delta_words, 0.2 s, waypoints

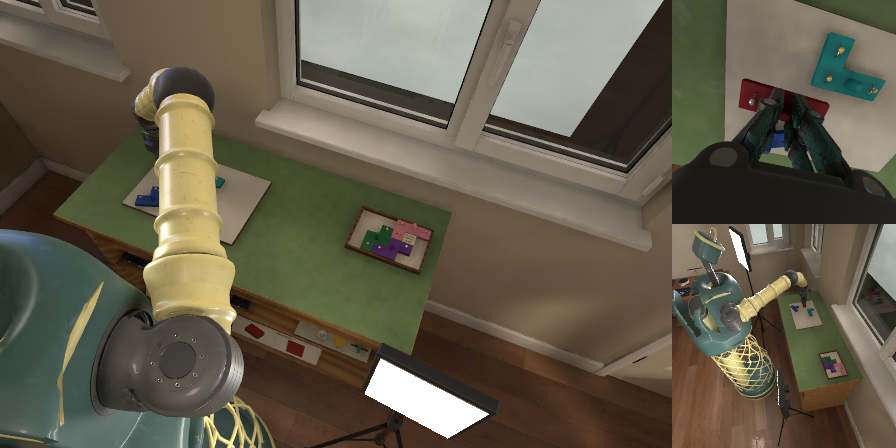R -501 1097 989, 0 100 1, 91 0 -41, 12. Base. Camera 1200, 5 82 57, 100 -6 0

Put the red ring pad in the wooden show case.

R right 44 up 20 near 12 cw 6 close 12 B500500500
